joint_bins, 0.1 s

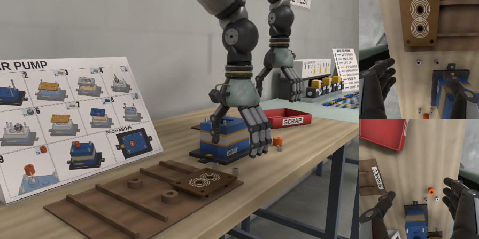R joints 91 48 -118 119 -66 -12 -21, 414 -235 142, 0 0 -100, -100 1 0, 103, tips 0 -61 145, 23 59 147, 0 59 147, -23 59 147. L joints 79 28 -119 119 -64 -25 -7, 340 121 77, 0 0 -100, 100 -10 0, 103, tips 0 62 145, 23 -59 147, 0 -59 147, -23 -59 147. Torso joints 926. Base. Camera -32 737 287, 65 -73 -21, -75 -66 -1

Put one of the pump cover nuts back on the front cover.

128 128 128 128 128 128 128 209 128 128 128 128 128 128 128 128 128 128 128 128 126 128 127 126 130 127 125 210 128 128 128 128 128 128 128 128 128 128 128 128 128 128 128 128
